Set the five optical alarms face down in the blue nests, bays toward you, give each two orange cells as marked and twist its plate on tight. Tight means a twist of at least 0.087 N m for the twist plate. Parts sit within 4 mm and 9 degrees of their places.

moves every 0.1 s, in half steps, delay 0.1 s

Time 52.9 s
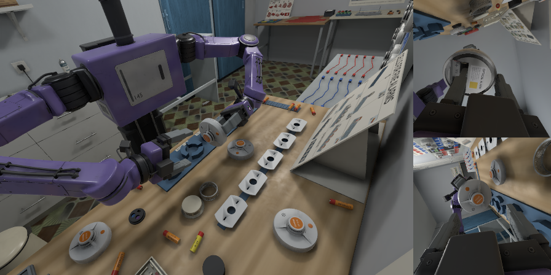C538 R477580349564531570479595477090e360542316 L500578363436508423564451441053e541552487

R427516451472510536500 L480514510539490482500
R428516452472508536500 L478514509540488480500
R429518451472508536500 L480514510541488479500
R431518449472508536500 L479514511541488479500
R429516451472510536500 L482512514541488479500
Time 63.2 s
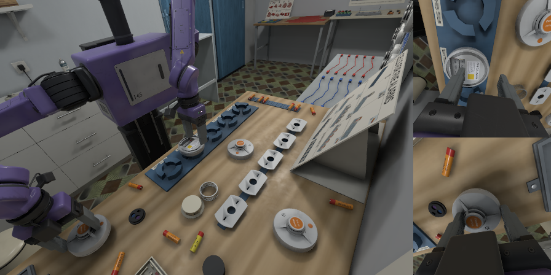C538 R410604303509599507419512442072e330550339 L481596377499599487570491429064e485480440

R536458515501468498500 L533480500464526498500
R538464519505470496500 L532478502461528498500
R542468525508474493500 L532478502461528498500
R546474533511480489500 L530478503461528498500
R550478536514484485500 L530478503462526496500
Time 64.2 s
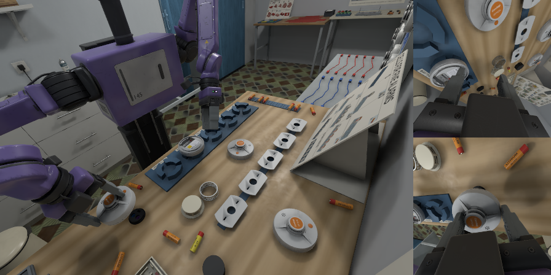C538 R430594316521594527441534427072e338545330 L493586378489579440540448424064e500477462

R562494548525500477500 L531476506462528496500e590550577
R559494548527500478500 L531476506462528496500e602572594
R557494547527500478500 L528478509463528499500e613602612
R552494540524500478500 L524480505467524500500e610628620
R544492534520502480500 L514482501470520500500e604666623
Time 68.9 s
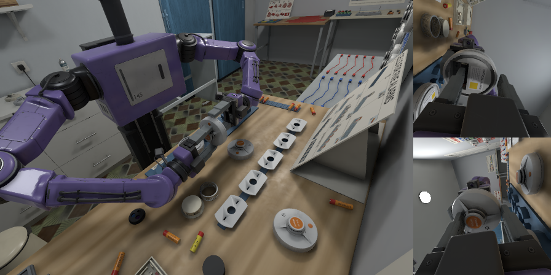C538 R494583365563488576509599508072e383557313 L496573367434501425499400499064e539560491

hold
R499500502501500498500
L500500500500500500500
hold
hold
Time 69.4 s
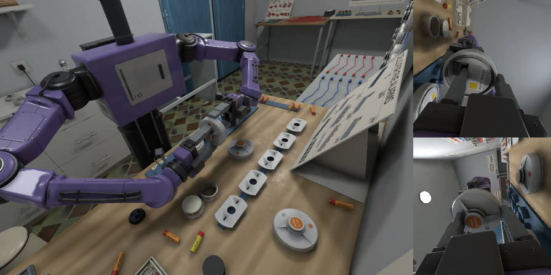C538 R494584365564487576510599508071e383557313 L496574368435501424499400499053e539560491

hold
R500498500500500500519
hold
R500500500
hold
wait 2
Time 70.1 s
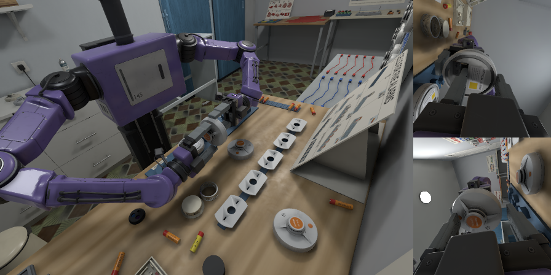C538 R494584365564487576510599508090e382557313 L496574367435501424500400499053e539560491

R498500496
R493498492
R485498483
R478500476
R473502466499500502500
R472504461498502506503
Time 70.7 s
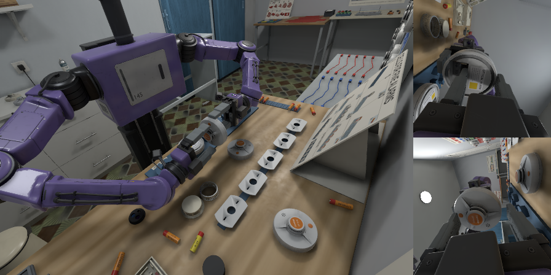C538 R492583362564487576509599508090e380556313 L496574367435501424500400499053e539560491

R475504460496506512500 L499498502503498500500
R481504465495510519495 L500500503504496501500
R491504473493514525500 L501500506510492500500
R499504479493516532500 L501504508516490502500
R505506481490518535500 L501506511524484501500
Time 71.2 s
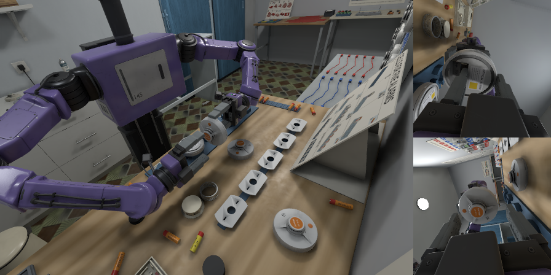C538 R488585355569497572499600505088e373551313 L496574368437503423500400496053e539558493

R506508482490520540500 L503512512532480502500
R508508483490522540500 L503512515534476501500
R507506485490522540497 L504514518536474502500
R508506483490522540500 L503512520536474502500
R506506482488520541500e509436502 L503512520538474504500
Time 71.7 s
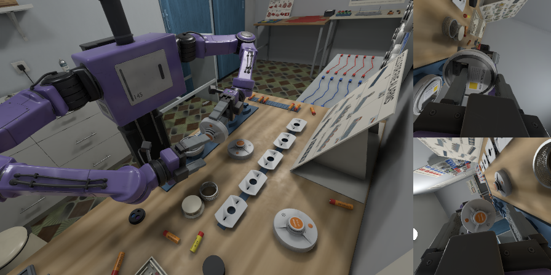C538 R490586352575520562474597500087e370543313 L496576370447519417503403476053e539550496

R506506482488520541500e518424503 L501510521539474502500
R505506481490520540500e528410506 L503510520539474502500
R505506481490522540500e539394512 L506510522539474502500
R503506480490522540500 L509512522539472502500
R502506481488522541503 L509514525540472500500
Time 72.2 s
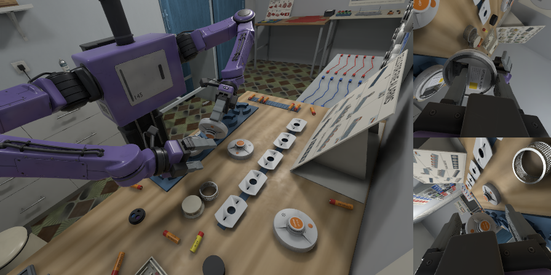C538 R491588348574546549448585499085e373527314 L496578373462540416513413453053e538527495

R502504481488522541497 L508514526540472500500
R500502480488522541500 L506514525540474500500
R499502479488522541500 L503514525540474500500
R499504479488522541500 L502512524539474502500
R497504480488522541500 L502510524537472501500
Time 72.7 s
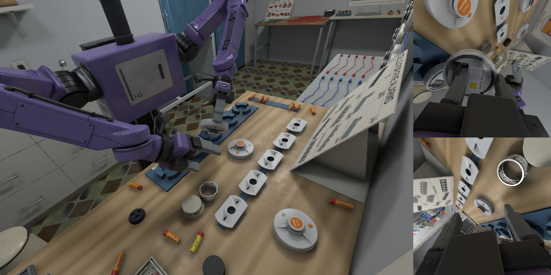C538 R492589344564569534426567503082e387503323 L498581378476561425525429434053e528499485

R499504482488522541500 L502508524537472501500
R498502483490522540497 L502510527537474501500
R498500483490522540507 L501510528539474502500
R496500482490522540500 L501512528539474502500
R499500482488520541500 L500510526539474502500e377452443
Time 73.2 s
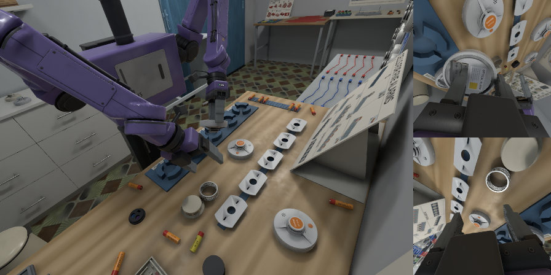C538 R491590340545587519411543512079e403486341 L498584383488580441540449424053e506479473

R496502482488520541500 L500510526538474504500e398470452
R498502483490520540500 L499510527538474504500e431484465
R497502485490520540497 L501510528539474502500e456492471
R498504486491520538500 L501508528539472502500e468496473
R497510488492518534500 L501508528539472502500e466498469
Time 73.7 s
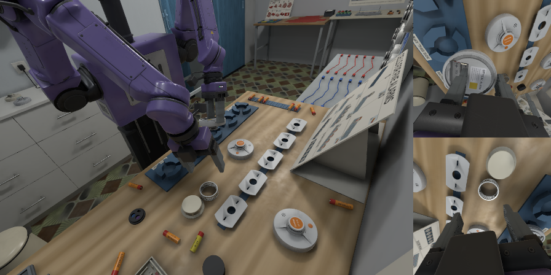C538 R490591336517598506404515525076e421484360 L498587389496594465557474422053e486472462

R495518491492514527500 L499506527537472501500e464500465
R494528495495510519500 L499508527537474501500e462502461
R494536501 L498510526534476501500
R496544505498502506500 L498516526530478503500
R499544504 L493522522523484503500
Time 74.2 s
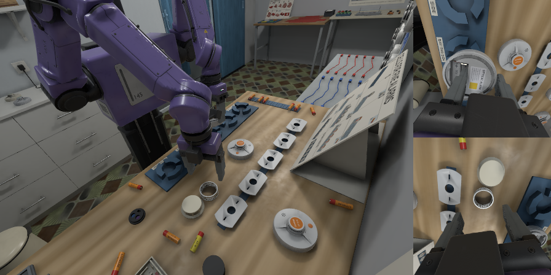C538 R489595334501600501405501532076e429487364 L499589394499599488570492429053e480473456

R499540504 L491526521516488502500
R500530503 L491528515510494500500
R499520502 L491528511
L492524507
R500504500 L495516504
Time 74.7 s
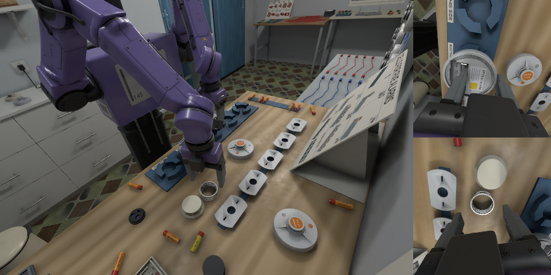C538 R489602335500600501405500532076e433491363 L497595398498600500576502435053e478475448

hold
L499504502
hold
hold
hold
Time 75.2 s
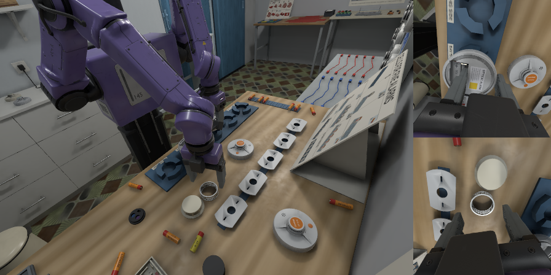C538 R489603335500600500405500532076e433491363 L497596398498600500576501435053e478475447

R500504500500500500503 L500504500
R500508500500500500496 L500510503
R500516500 L500518503
R498524499500500500497 L500524503
R498530499 L500526503
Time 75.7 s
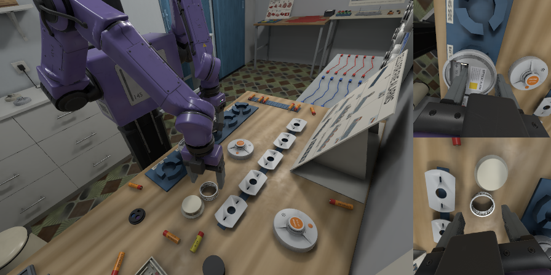C538 R489604335500600501405500532070e433491363 L497598398498600500576501435053e478476446

R500534500 L499526502
R501534498 L499524502499498502500
R501534498 L499522502
R500530497 L500518503
R500528500500500500503 L500514503
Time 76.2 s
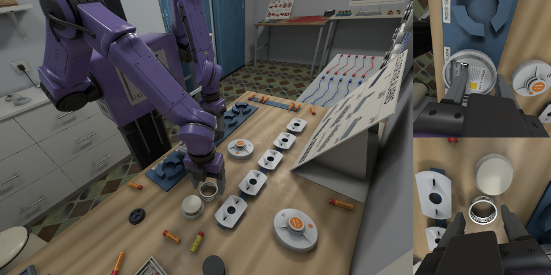C538 R489611335500600501405500532070e436495362 L497604399498600500576502435053e480478442

R500522500 L499510502
R499516502500500500495 L499508502
hold
hold
L500500500
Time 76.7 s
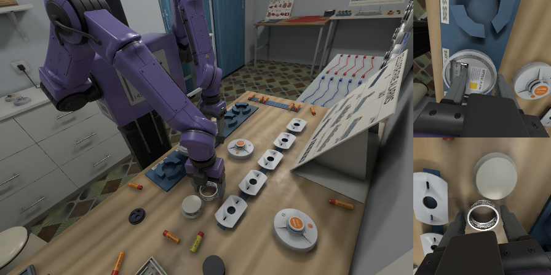C538 R489615335500600501405500532068e438497361 L497606399498600500576502435053e481479441

hold
hold
R500500500
hold
hold
R500500500500500500482 L500500500500500500514
L500500500500500500511
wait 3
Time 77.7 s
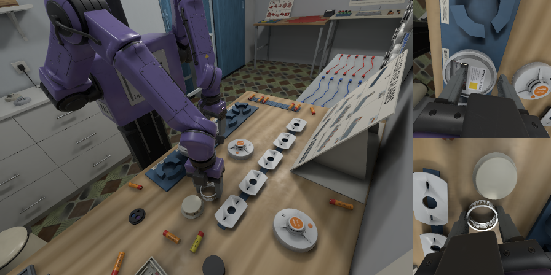C538 R489615335500600501405500532054e438497361 L497606399498600500576502435064e481479440

R500500500500500500494
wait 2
R500498500 L500496500
R502496501 L500492500
R502492504 L500482500
R504488508e493494500 L500474500500502500500
R507488518e492492497 L503466500500506500500
R512488527e492494497 L506464502498510499506
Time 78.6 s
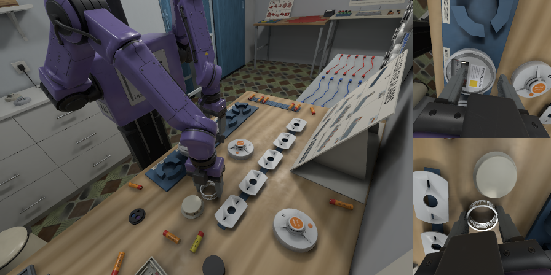C538 R490614335500600501405500532054e437496361 L497603399498600500576502435064e480477444

R515492539e500494507 L512468501498518499500
R517496546e501496511 L516476502498526499505
R518498552e503498510 L522482501497534500500
R518500552e502500504 L524486501496540499500
R517502546e504504501 L526490502496544499500
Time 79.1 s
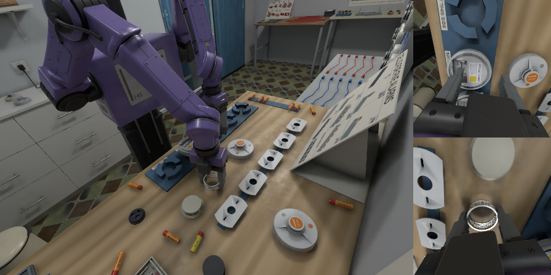C538 R492613343500600500405500532054e437496362 L499597399498600499567500425069e481475448

R515506537e506506499 L526492502496544499505
R510510523 L525490504496544499500
R506512512 L526488502496544499500
R502510507 L525488504497544498500
R499508504 L526488502497544498504
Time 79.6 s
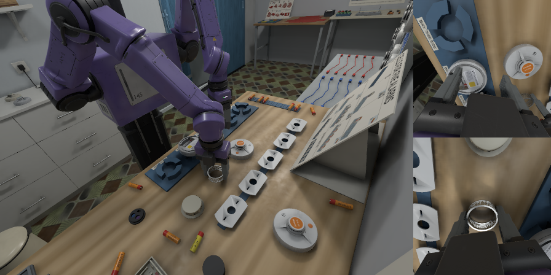C538 R495614350500600501405500532054e439497362 L504595399498600496540497408074e489475454

R500504503 L525490504497544498500
L526488502496544499503e544508534
L526490502496544499500e546510535
L527488501496544499500
L527490501496544499500
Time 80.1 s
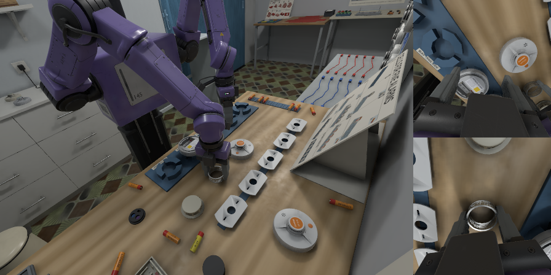C538 R495615350500600501405500532054e439497363 L509592400497600494506494400081e499476462

L526488500497544498505
L524490501497544498500
L523490503497544498500
L522490504496540499500
L519490505497534500500
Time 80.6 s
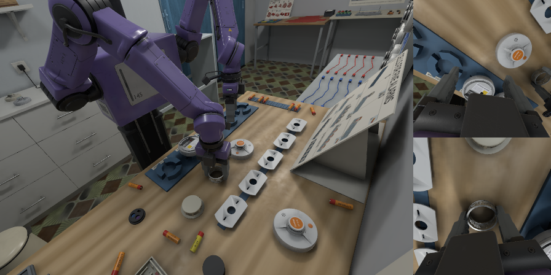C538 R495615350500600501405500532054e439497363 L513590400496600492477492403086e505479467

L515492504497526500500
L510494503498518499505
hold
L502498501500504500497
hold
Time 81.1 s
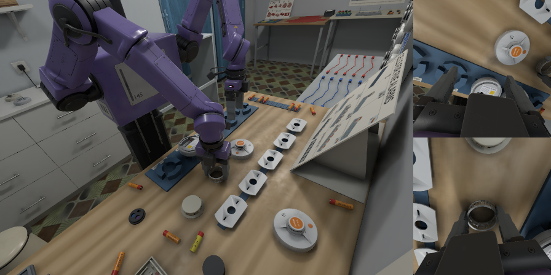C538 R495615350500600501405500532054e439497363 L516589401495599491459490409091e509481472

hold
hold
hold
hold
R498500499500500500516
hold
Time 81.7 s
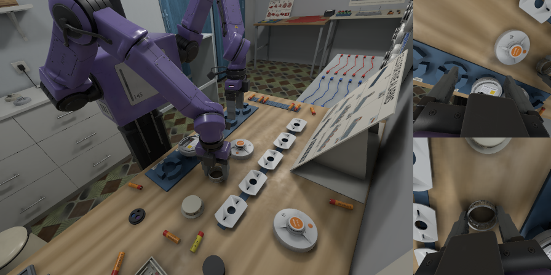C538 R495615350500600501405500532054e439497363 L516589401495599491459490409088e509481472

hold
hold
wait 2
R500496500
R502490501
R502480501
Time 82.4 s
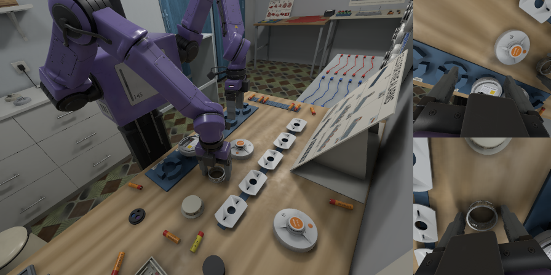C538 R495615350500600501405500532070e439497363 L516589401495599491459490409088e509481472

R502472501
R502462501501498496500
R500458500503496492500
R500456500504492485500
R498460499505488481500 L500500497
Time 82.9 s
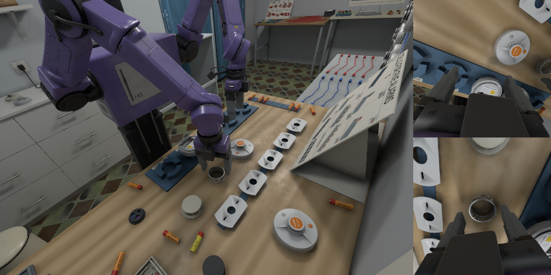C538 R496608350503600501405502531070e436494363 L516589402495599491459490409088e509481472

R497468500507484475500 L499500494
R499474502509482469500 L501502488
R498478503510480465500 L503506480
R498478503509478462503 L504512468e513510470
R498476503509478462500 L507514455e516516457
